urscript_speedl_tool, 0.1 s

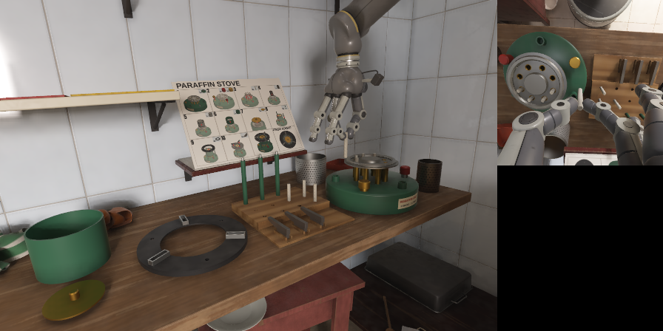R 271 124 785, 0 100 0, -87 0 -48, 5, tips 0 -15 175, 30 95 176, 0 13 177, -30 95 177. Base. Camera 355, -2 25 97, 100 6 0

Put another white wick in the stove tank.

speedl(in_tool([0.014, -0.213, -0.008, 0.00, 0.00, 0.00]), a=5)
rq_move(255)
set_thumb([0.000, 0.000, 0.000])
set_index([0.000, 0.000, 0.000])
set_middle([0.000, 0.000, 0.000])
set_ring([0.000, 0.000, 0.000])
set_base([0.000, 0.000, 0.00])
